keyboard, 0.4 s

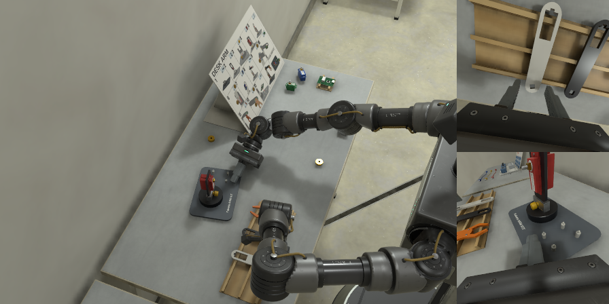R -36 1632 1173, -48 45 -75, -85 -3 52, 0. L 84 1610 829, 0 100 0, 38 0 92, 50. Base. Camera 1657, -3 78 62, 100 3 0

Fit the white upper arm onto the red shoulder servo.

R> d4 r11 w1 k1 j1 L> a1 f16
